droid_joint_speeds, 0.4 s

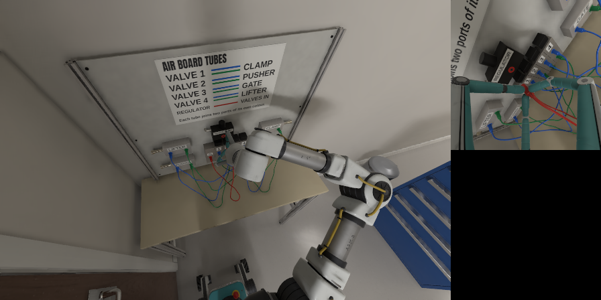R joints 139 51 -91 111 -100 83 60, 641 -156 285, 75 1 -66, -66 -1 -75, 10, tips 0 -9 167, 11 6 167, -11 5 167. Torso joints 202. Base. Head -16 53. Camera 220 -28 863, 57 -17 -80, -28 -96 0

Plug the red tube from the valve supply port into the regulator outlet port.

[-0.07, -0.04, -0.01, -0.11, -0.07, -0.06, -0.05, 1.00, 0.000, 0.000, 0.000, 0.000, 0.000, 0.000, 0.000, 0.000, 0.000, 0.000, 0.000, 0.000, 0.000, 0.00, 0.00]
